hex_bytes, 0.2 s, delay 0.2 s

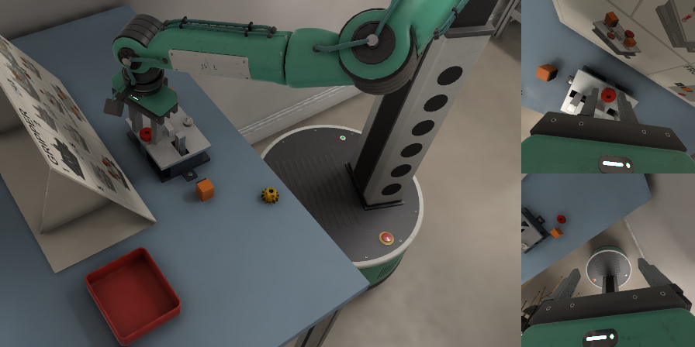R -63 672 1048, 0 100 0, -25 0 97, 110. L -117 812 706, 0 100 -1, -83 1 56, 37. Base. Camera 889, 9 79 61, 99 -12 0

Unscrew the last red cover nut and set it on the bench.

8008008008008008000008037FE7FC7FC808D6DAAD800800800
